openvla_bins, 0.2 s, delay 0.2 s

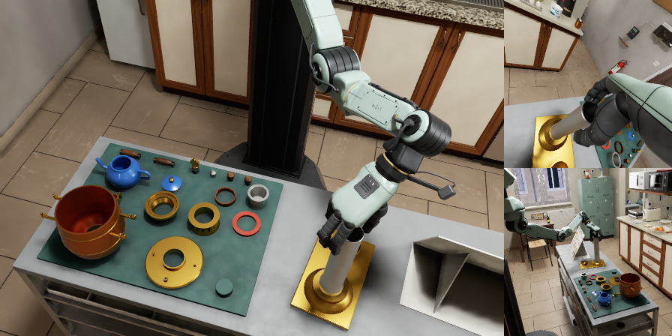R 204 140 955, -4 63 77, -87 36 -34, 70, tips 20 11 149, 31 101 150, 8 101 150, -13 48 79. Base. Camera 1093, 4 -64 -77

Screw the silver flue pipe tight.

128 128 128 130 94 88 157 128 128 128 128 128 128 128 128 128 128 128 128 128 128 128
